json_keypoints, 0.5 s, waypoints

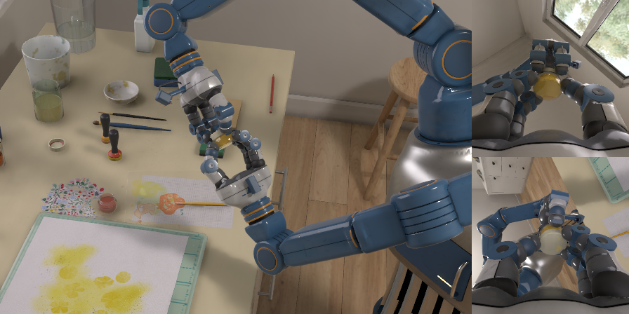R 470 -326 266, -5 74 -67, 0 -67 -74, 25, tips 0 -24 114, 18 23 117, -17 25 117. L 471 -300 237, 4 -75 66, 99 -5 -12, 25, tips 0 24 115, 14 -25 117, -21 -22 117. Camera 1175 610 1142, -49 -61 -63, -80 60 5
{"right": {"points": [475.4, -414.8, 346.7, 469.8, -310.6, 283.2, 469.9, -340.9, 249.6], "thumb": [0.0, -23.7, 114.5], "index": [17.9, 23.2, 116.6], "middle": [-16.7, 25.2, 116.7]}, "left": {"points": [465.6, -209.9, 157.8, 493.3, -300.8, 234.5, 448.3, -298.5, 240.0], "thumb": [0.0, 24.1, 114.9], "index": [14.4, -25.3, 116.9], "middle": [-21.1, -22.4, 116.6]}}

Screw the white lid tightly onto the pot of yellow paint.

{"right": {"points": [475.5, -415.3, 346.2, 470.2, -316.0, 277.4, 470.0, -336.2, 254.8], "thumb": [1.0, -6.6, 104.5], "index": [5.9, 8.2, 108.6], "middle": [-13.6, 8.4, 108.2]}, "left": {"points": [465.5, -210.2, 158.3, 485.9, -300.2, 236.5, 455.3, -298.9, 240.0], "thumb": [0.0, 4.9, 104.4], "index": [14.9, -8.5, 108.9], "middle": [-15.0, -7.5, 109.1]}}
